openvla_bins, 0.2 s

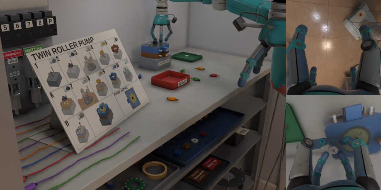R 92 -284 1641, 0 93 38, -100 -2 5, 35, tips 0 -24 123, 24 0 123, 0 24 123, -24 0 123. L 272 -32 667, -1 93 37, -19 -37 91, 126, tips 0 73 123, 73 0 123, 0 -73 123, -73 0 123. Base. Camera 484, 1 -93 -37

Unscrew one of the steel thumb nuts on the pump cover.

128 128 129 127 203 158 70 128 128 128 128 128 128 128 128 128 128 128 128 128 128 128 128 128 128 255 128 128 128 128 128 128 128 128 128 128 128 128 128 128 128
